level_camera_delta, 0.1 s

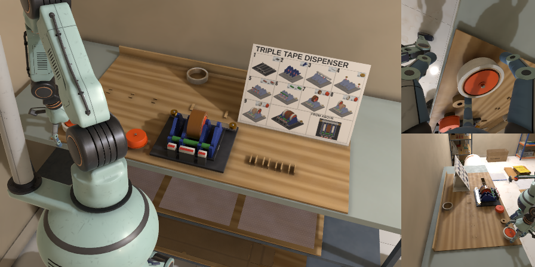R -440 993 1050, 9 97 24, 39 -25 88, 128, tips 0 -72 147, 63 35 146, -62 36 146. Base. Camera 1035, 2 69 72, 100 -3 0

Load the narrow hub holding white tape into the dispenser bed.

R500502495505497498501t500500499i500500500m500500500
